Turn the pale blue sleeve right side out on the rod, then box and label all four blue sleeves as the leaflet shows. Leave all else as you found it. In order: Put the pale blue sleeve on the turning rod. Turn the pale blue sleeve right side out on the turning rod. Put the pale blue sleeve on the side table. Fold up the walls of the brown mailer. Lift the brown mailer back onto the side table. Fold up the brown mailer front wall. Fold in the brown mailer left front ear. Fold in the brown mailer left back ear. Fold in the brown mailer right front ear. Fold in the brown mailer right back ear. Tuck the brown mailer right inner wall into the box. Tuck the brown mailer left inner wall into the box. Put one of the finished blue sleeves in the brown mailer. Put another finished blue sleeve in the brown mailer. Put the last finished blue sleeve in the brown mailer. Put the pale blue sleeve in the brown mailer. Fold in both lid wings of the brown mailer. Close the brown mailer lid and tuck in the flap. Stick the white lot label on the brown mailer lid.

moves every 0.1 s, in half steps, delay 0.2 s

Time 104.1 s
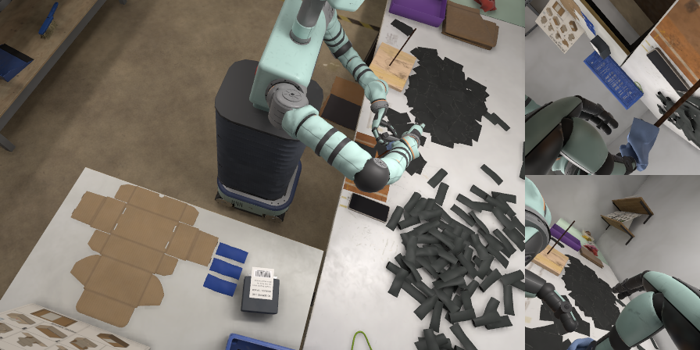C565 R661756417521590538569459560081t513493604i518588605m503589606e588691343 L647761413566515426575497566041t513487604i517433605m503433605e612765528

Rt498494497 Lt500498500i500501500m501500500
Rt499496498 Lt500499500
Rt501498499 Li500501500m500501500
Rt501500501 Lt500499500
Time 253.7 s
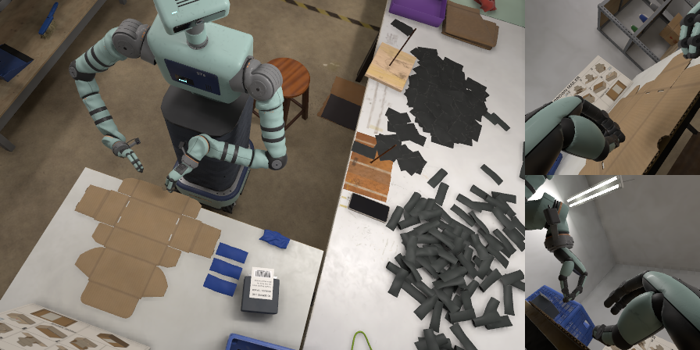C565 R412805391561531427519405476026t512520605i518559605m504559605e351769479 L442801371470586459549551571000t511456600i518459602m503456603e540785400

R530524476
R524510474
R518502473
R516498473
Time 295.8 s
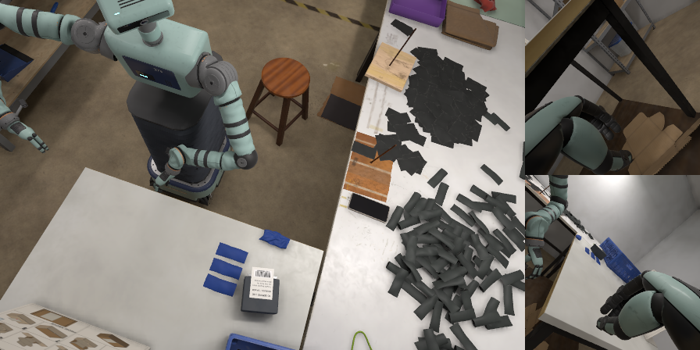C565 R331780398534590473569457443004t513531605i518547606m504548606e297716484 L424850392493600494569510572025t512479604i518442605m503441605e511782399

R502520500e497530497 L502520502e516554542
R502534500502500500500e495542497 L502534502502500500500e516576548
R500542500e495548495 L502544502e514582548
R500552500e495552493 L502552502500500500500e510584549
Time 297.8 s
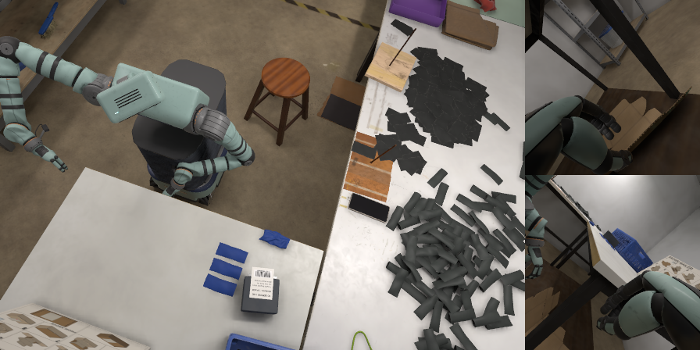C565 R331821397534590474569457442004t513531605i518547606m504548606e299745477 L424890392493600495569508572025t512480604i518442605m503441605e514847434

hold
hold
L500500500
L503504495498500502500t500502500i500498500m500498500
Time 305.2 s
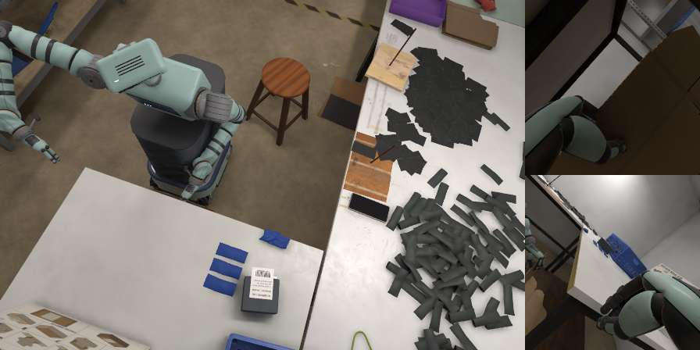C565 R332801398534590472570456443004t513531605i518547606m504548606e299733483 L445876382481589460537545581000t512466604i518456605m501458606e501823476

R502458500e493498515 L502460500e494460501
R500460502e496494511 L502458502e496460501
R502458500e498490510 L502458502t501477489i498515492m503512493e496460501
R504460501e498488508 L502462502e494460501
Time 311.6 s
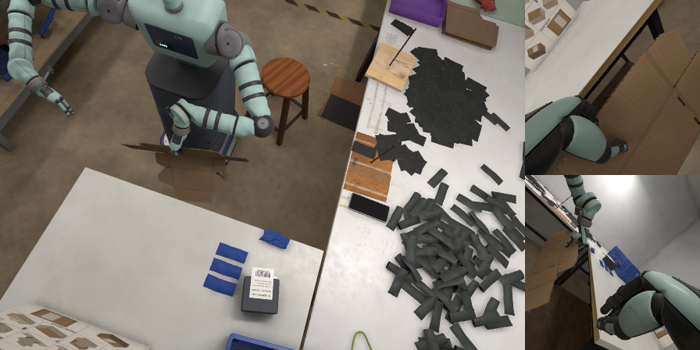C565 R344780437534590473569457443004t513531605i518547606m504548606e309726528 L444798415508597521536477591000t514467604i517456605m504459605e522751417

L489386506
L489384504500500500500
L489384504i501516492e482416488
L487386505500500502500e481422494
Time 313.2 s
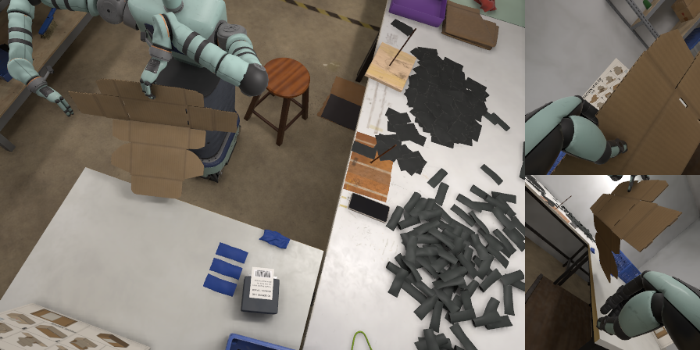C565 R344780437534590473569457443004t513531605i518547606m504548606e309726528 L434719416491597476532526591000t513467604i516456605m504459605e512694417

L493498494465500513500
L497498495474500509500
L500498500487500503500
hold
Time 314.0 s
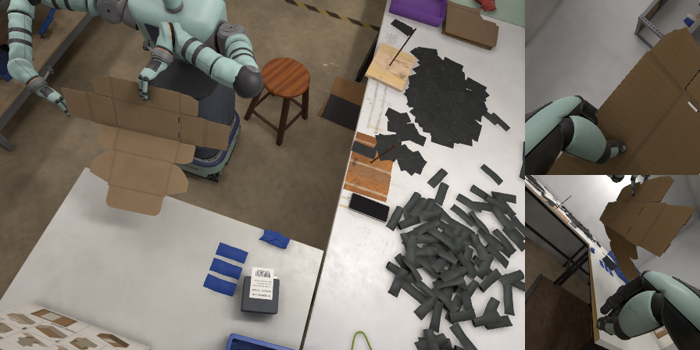C565 R344780437534590473569457443004t513531605i518547606m504548606e309726528 L431718413481582447527557578000t512467604i516456605m504458605e508694416

L506496501
hold
hold
hold
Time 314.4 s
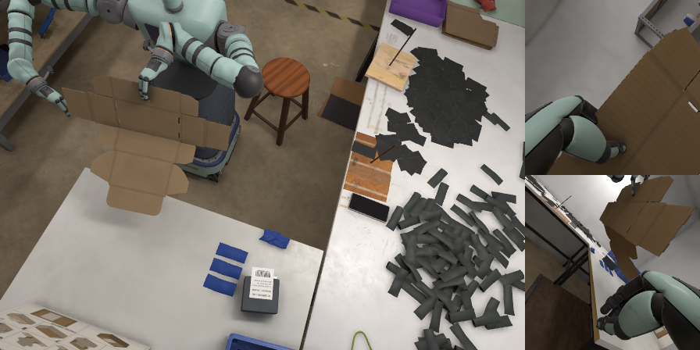C565 R344780437534590473569457443004t513531605i518547606m504548606e309726528 L431718413481583447527556578000t512467604i516456605m504458605e509695416

B503503500
B510510500
B520519501
B529528501
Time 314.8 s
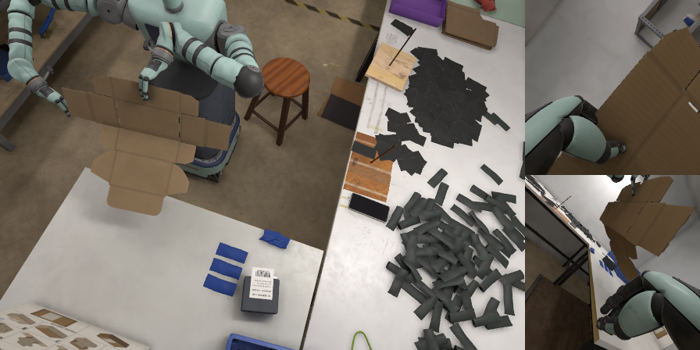C565 R345780436534590473569456443004t513531605i518547606m504548606e311726526 L432717412481582446527557578000t512467604i516456605m504458605e510695413

B536536501
B541540501
B543542502
B543542502
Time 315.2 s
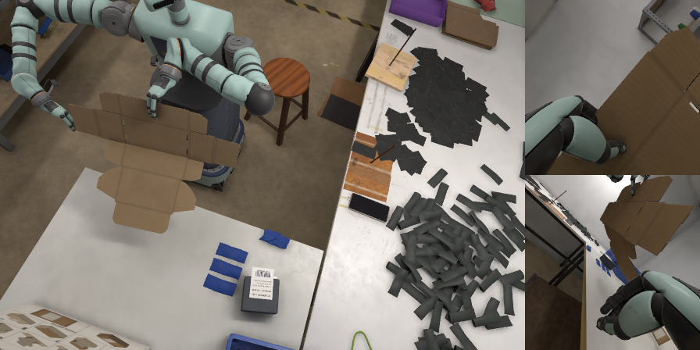C565 R355780415534590473570457443004t513531605i518547606m504548606e320726506 L443718391481583447526556578000t512467604i516456605m504458605e520695394

B539538501
L501496506 B533532501
B527526501
B518517501
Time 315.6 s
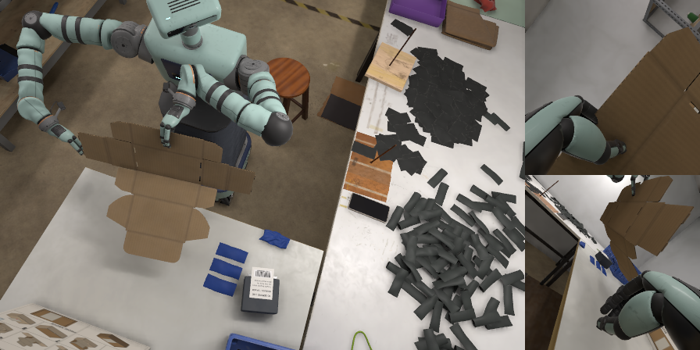C565 R366780393534590474570457443004t513531605i518547606m504548606e330726485 L454718369481583447526556579000t512467604i516456605m504458605e531694374

hold
hold
hold
hold
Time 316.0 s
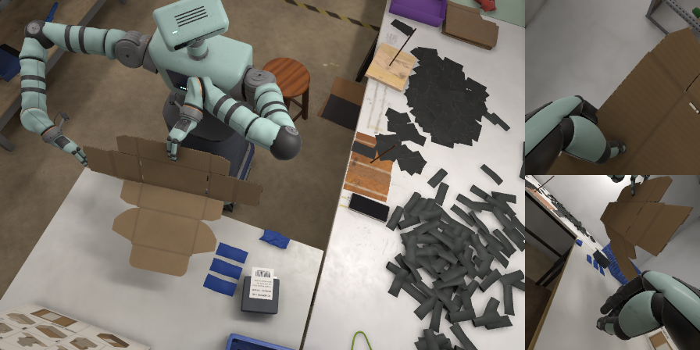C565 R369780387534590473570457443004t513531605i518547606m504548606e333726479 L457718364481582447526557578000t512467604i516456605m504458605e534694368

hold
hold
hold
hold
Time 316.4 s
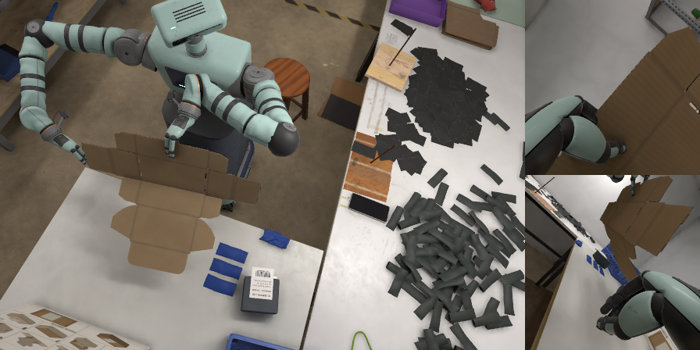C565 R369780387534590473570457443004t513531605i518547606m504548606e333726479 L456718364482583447526556578000t512467604i516456605m504458605e534695368

hold
hold
R463496484
R425494468
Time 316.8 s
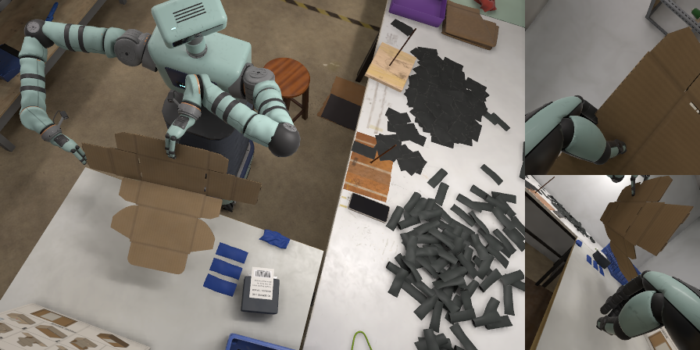C565 R368780388534590473570457443004t513531605i518547606m504548606e333726479 L456718365482582447526557578000t512467604i516456605m504458605e533695368

R412494461
R414496461
R424498463502502498500
R436500466505502495500
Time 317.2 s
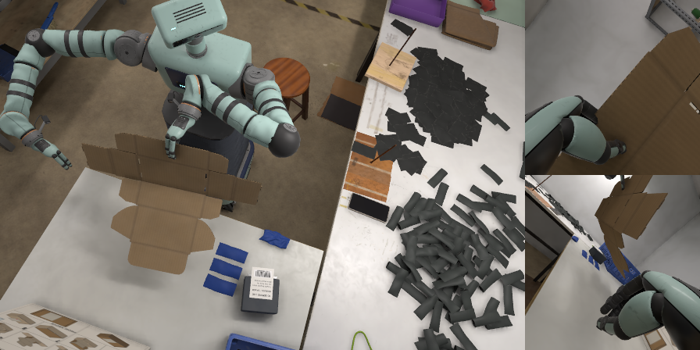C565 R350780380535590474570456443004t513531605i518547606m504548606e333732471 L456718364482583447526556578000t512467604i516456605m504458605e533695368

R454504468508502491500
R470506469513502486500
R485508472516502481500
R497508477517504479500
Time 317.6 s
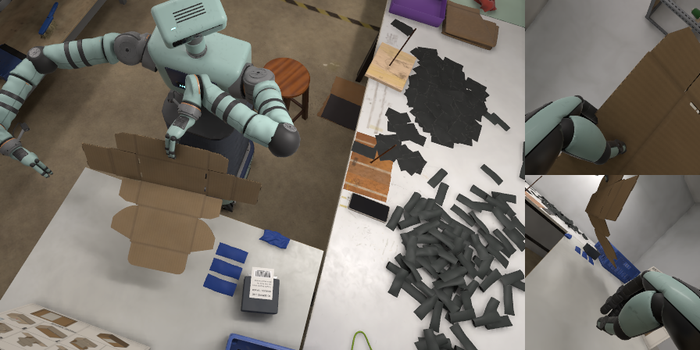C565 R339781373542588479566455440004t513531605i518547606m504548606e335739457 L456718365482583447526557578000t512467604i516456605m504458605e534695368

R505510478519504477500
R508510479521504476500
R508512481521504476500
R508510483519502477500
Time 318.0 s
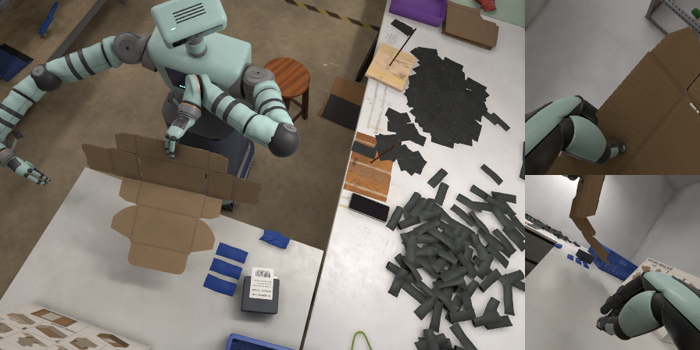C565 R339783368555583489557453433004t513531605i518547606m504548606e339742446 L456718365482582447526557578000t512467604i516456605m504458605e533694368

R508502490511502486500
R511494496
hold
hold
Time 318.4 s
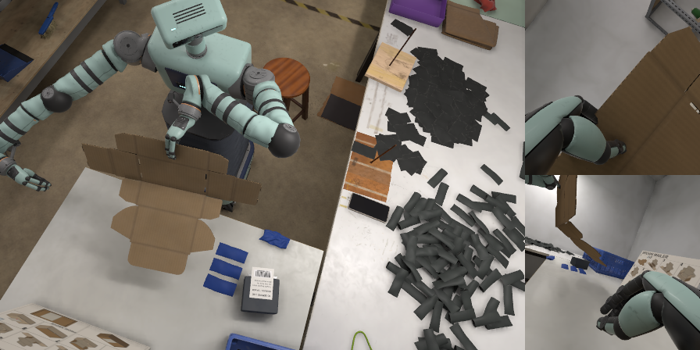C565 R340785365566575496549453427004t513531605i518547606m504548606e350746428 L456718364482583447526556578000t512467604i516456605m504458605e533694368

hold
hold
L477534485489504506500
L450568473476506509500
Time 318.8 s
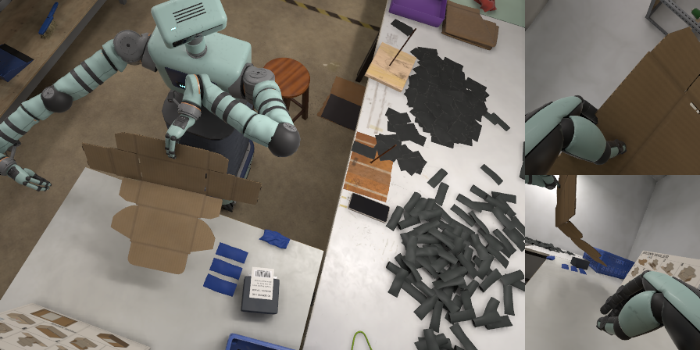C565 R340785365566575497549453427004t513531605i518547606m504548606e350746428 L456718365482583447526556578000t512467604i516456605m504458605e533694368

L445582470473508511500
L447584472473508513500
L450586473471508512500
L452586476471508512500t501478489i500515492
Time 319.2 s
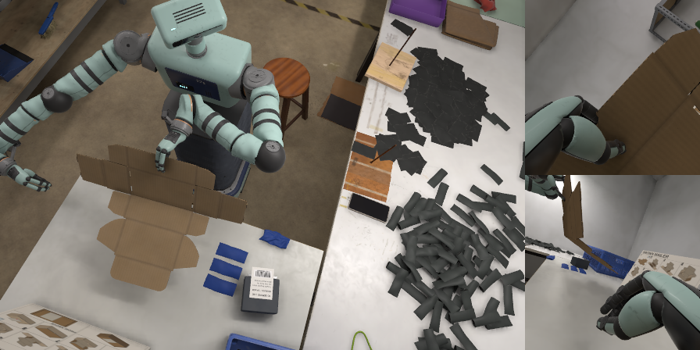C565 R340785365566575497549453427004t513531605i518547606m504548606e350746428 L446732358475572436525569568000t511467604i516456605m504458606e526708363

L455586489471508512500e467600499
Re508502491 L462588506471506510500e470624508
L473590529471502510500i499511495e471636522
Re506502493 L484588548473500513500e474638537
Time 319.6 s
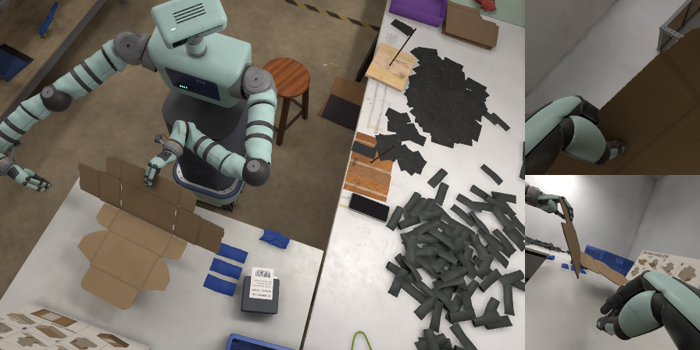C565 R340785365566575497549453427004t513531605i518547606m504548606e350746428 L434753354466553422521585548000t510467604i518458604m504456606e516737361

L487590561473498513500t504478490i498508496m501514492e477636552
L488590565473498513500i497507497e478624563
L493580560480498508500e485598560
L500566549489500506500t506478490i499511494m502512493e496572550
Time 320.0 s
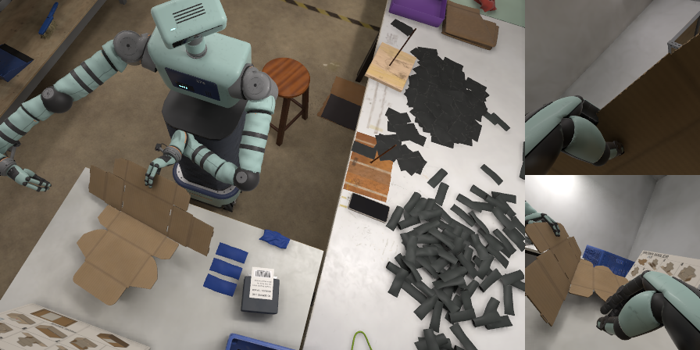C565 R340785365566575497549453427004t513531605i518547606m504548606e350746428 L430770363464535414514594533000t509466603i519458604m503456607e512760368

Re508502491 L507556542i499513493m502511494e503556544
L512550541498500502500i498511494m502511493
L513546537i496507497e508542539
L509544533i497509496m503509495e509538537
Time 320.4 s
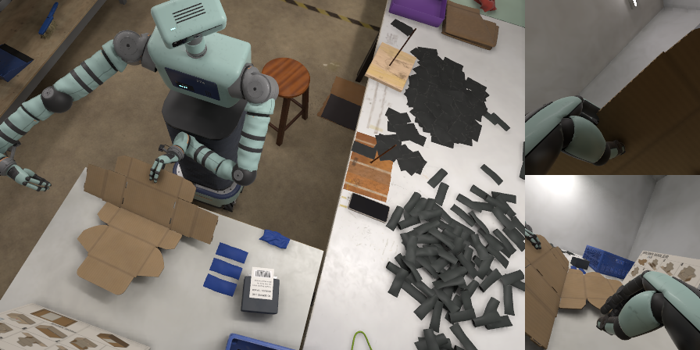C565 R340785365566575496549453427004t513531605i518547606m504548606e350746427 L430786375463527411510596525000t510467604i520457604m501457606e511780383

Re506500493 L506542528t505478490i498512494
L504538519i498514493m503510495
L503536513m502511493
L505536513i496510495m501513492
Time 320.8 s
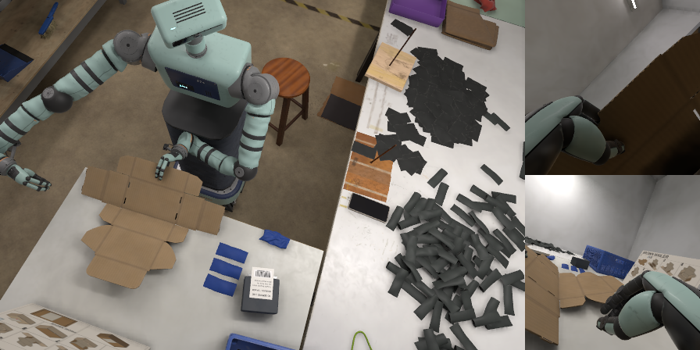C565 R340785365566575496549453427004t513531605i518547606m504548606e350746427 L432795381463527411510596525000t511466604i521456605m503457606e512787390

L505534513t503477489i494505498m500515491
L506532511i495507497m499515491
L505518507t504477489i497510495m500513492
Lt505477489i498511494m501512493
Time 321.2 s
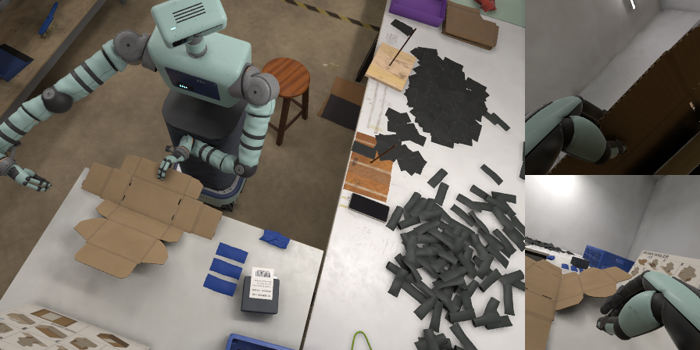C565 R340785365566575497549453427004t513531605i518547606m504548606e350746427 L432804383463526411510596525000t511467604i519457605m503457606e512791395

hold
Lt505477489i497510495m501513492
Li496508497
hold
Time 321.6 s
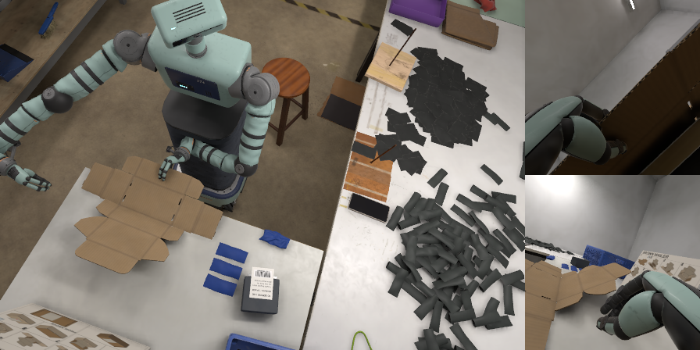C565 R340785365566575497549453427004t513531605i518547606m504548606e350746427 L432805383463527411510596525000t512467604i520457604m504457606e512791395

Lt506477489i498511495m502510494
L502498498
Li499512494m503509495
L502496500i501513493
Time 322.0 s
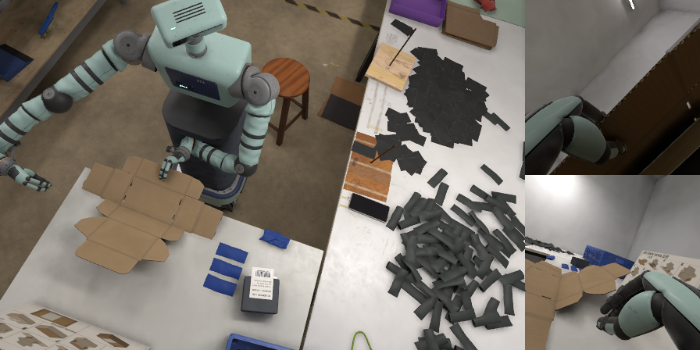C565 R340785365566575497549453427004t513531605i518547606m504548606e350746427 L432805383463527411510596525000t511467604i516457604m502457605e512791395

Li501514493m501512493
Lt503476488m499510495
L502502502t504475488i501512494m498511494
L503512505i499510495
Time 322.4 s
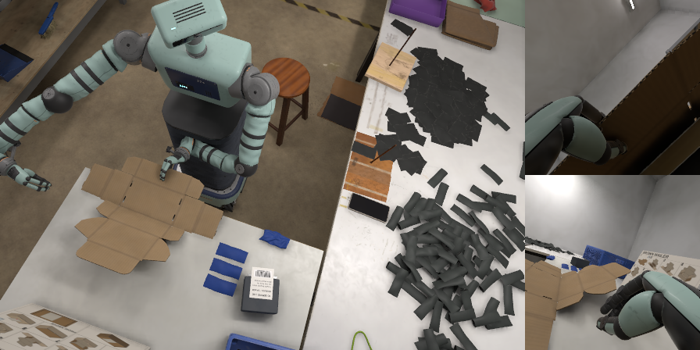C565 R340785365566575497549453427004t513531605i518547606m504548606e350746427 L432804383463527411510596525000t512468604i517458604m506458605e512791395

L505520507
L503520507
L503518507i497509496m497512493
L505516505
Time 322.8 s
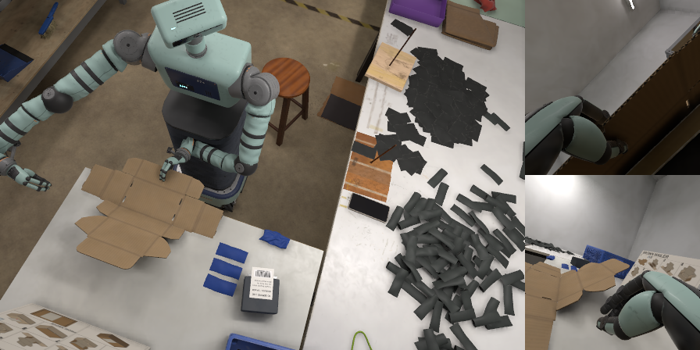C565 R340785365566575497549453427004t513531605i518547606m504548606e350746427 L433809384463527411510596525000t513468604i520458604m507457605e512793398

L503512505
Li498511495
hold
hold
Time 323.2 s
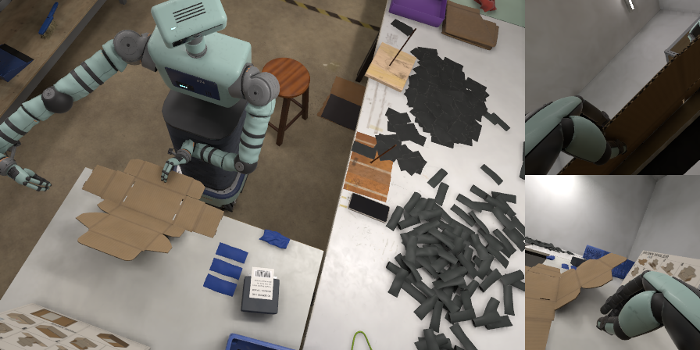C565 R340785365566575497549453427004t513531605i518547606m504548606e350746427 L433812385463527411510596525000t512468604i517457604m504457605e512794399

R531512496510506490500e475514540 Li501513493
R557526490521512480500e464526564
R566528487521516476500e479530549
R567530484521516476500 Li499510495
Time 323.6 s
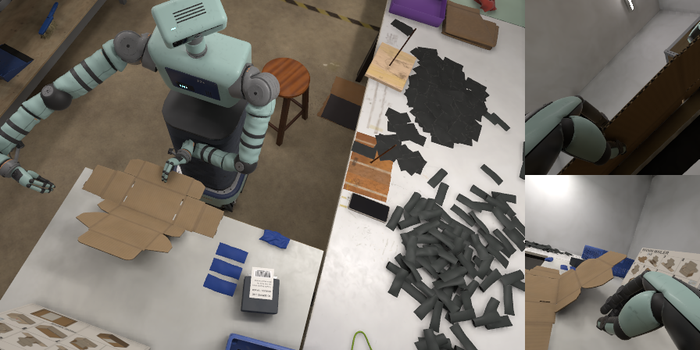C565 R346788364571570500543456421004t513531605i518547606m504548606e346749434 L433811385463527411510596525000t512468604i518458604m504457605e512794399

R568532478519516479500 Li498509496
R567536473516514481500 L504498501
R564532469516512483500
R563528462513510486500
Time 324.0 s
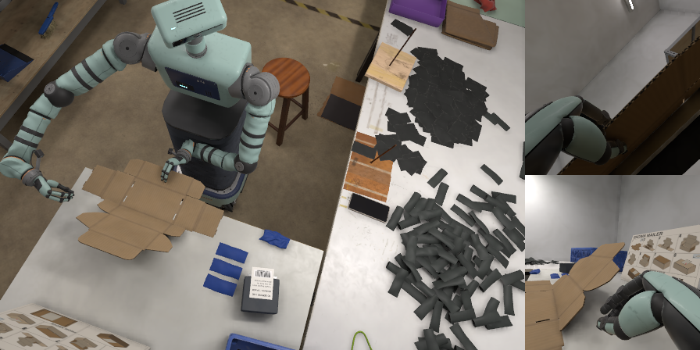C565 R361795358582558501527463411004t513531605i518547606m504548606e347756438 L433811385463527411510596525000t512468604i518457604m504457605e512794399

R561526462511510488500
R561528464513510486500
R558522467510508490500
R555514473508506493500
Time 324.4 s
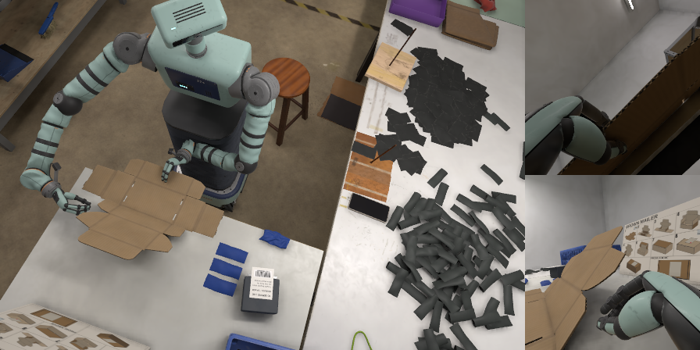C565 R374802350588548500517470406004t513531605i518547606m504548606e353762433 L433812385463527411510596525000t512468604i517457604m504457605e512794399

R549506482
R545498489
R545494491
R543494491498500500500 Lt503475488i499510495m500513492
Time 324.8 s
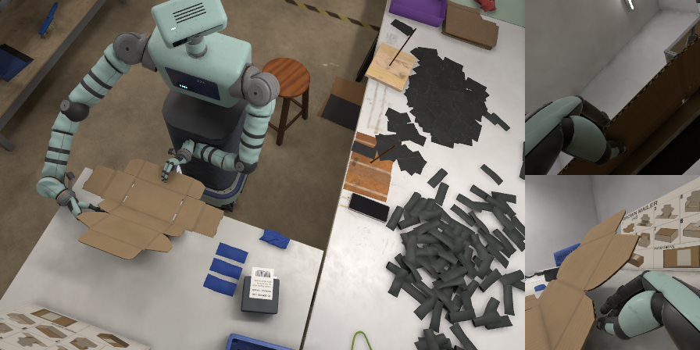C565 R385804345589545500514473405004t513531605i518547606m504548606e356765431 L433812385463527411510596525000t512468604i517457604m504457605e512794399

R538492494494498501500
R533486499489494502500
R523482507481488502500
R513478515472482504500 Lt503475488i501511495
